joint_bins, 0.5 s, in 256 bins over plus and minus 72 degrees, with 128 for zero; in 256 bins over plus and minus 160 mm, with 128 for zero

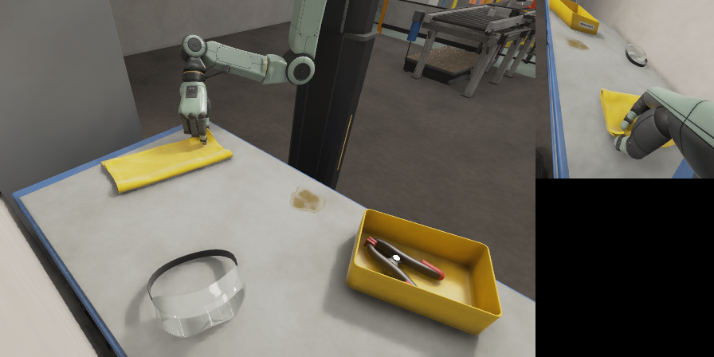R joints 35 -3 109 39 -98 -66, 440 -92 23, -4 8 -100, 76 65 2, 6, tips 20 38 148, 21 74 149, 8 52 89, -13 48 79. Torso joints 730. Camera 921 573 525, -60 -49 -64, -67 74 5

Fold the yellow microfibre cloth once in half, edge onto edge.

128 128 128 129 129 129 0 128 134 127 129 121 127 128 128 123 128 128 124 128
